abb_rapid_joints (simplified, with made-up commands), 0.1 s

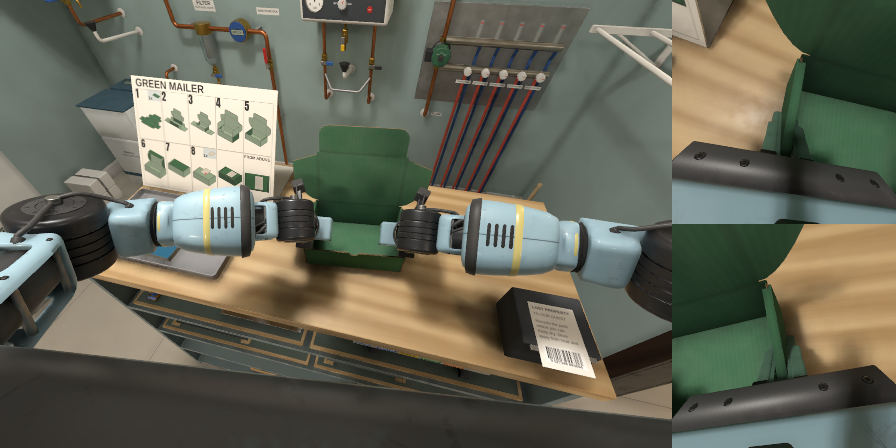R joints 89 26 -102 96 37 -67 87, 555 -105 885, 59 -1 -81, -2 -100 0, 10. L joints 84 28 -96 96 36 -68 81, 557 110 884, 58 -1 -82, -1 -100 0, 9. Torso joints 493. Base. Head 6 49. Camera 120 8 1415, 66 7 -75, 10 -100 0
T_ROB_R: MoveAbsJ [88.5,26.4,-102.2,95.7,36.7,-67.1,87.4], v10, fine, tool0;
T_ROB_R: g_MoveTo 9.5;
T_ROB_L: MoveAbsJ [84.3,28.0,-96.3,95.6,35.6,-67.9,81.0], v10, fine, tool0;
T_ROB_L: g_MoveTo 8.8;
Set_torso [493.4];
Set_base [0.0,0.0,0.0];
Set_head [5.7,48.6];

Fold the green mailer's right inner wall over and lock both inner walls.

T_ROB_R: MoveAbsJ [87.6,26.2,-102.8,94.5,34.6,-65.8,88.2], v200, fine, tool0;
T_ROB_R: g_MoveTo 6.9;
T_ROB_L: MoveAbsJ [83.6,28.2,-96.9,96.3,31.4,-67.2,82.9], v150, fine, tool0;
T_ROB_L: g_MoveTo 4.6;
Set_torso [491.1];
Set_base [-0.1,0.1,0.0];
